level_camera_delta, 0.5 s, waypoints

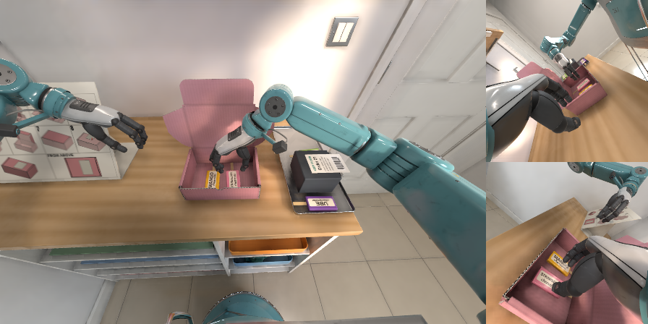R -33 364 307, 0 100 1, -100 0 -2, 48, tips 15 15 124, 21 77 125, 4 78 125. L -299 291 323, 25 97 3, -96 26 -11, 36, tips 15 -21 124, 21 -72 125, 4 -73 125. Base. Camera 453, 0 74 67, 100 0 0

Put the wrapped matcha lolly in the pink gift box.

R601459513500535500501t500500500i500500500m500500500 L500500500500500500501t500500500i500500500m500500500 B500500500
